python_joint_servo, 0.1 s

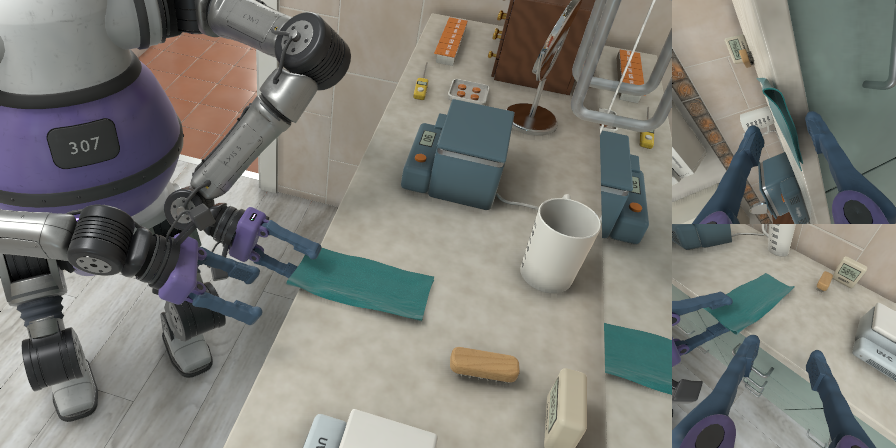R joints 79 10 -83 69 -85 35 -20, 620 127 932, 30 79 -53, 94 -35 0, 60. L joints 99 17 -137 108 38 -107 57, 534 260 859, 69 68 -26, -19 -18 -97, 54. Torso joints 167. Camera 1182 -81 1599, -64 39 -66, 47 88 7
right.servo_j([1.376, 0.179, -1.446, 1.207, -1.483, 0.608, -0.357])
right.gripper.move(0.060)
left.servo_j([1.724, 0.303, -2.386, 1.881, 0.656, -1.871, 1.002])
left.gripper.move(0.054)
torso.move(0.167)

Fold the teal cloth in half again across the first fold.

left.servo_j([1.752, 0.315, -2.372, 1.904, 0.667, -1.878, 0.985])
